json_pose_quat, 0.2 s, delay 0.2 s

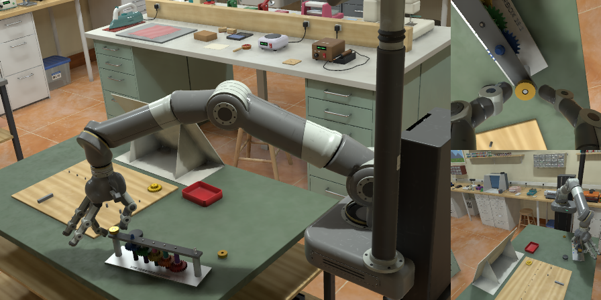R 698 337 111, 0 0 -100, 34 94 0, 35, tips 0 -30 176, 30 124 158, 0 28 178, -30 125 157. Base. Camera -591 1182 1042, 63 -65 -43, -74 -66 -8
{"arm": {"position": [0.698, 0.337, 0.111], "rotation": [0.001, -0.174, -0.985, -0.001], "gripper": 0.035, "thumb": [0.000, -0.030, 0.176], "index": [0.030, 0.124, 0.158], "middle": [0.000, 0.028, 0.178], "ring": [-0.030, 0.125, 0.157]}, "base": [0.000, 0.000, 0.000]}

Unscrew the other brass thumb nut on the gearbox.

{"arm": {"position": [0.698, 0.336, 0.111], "rotation": [0.001, -0.561, -0.828, -0.001], "thumb": [0.000, -0.031, 0.176], "index": [0.030, 0.125, 0.156]}}
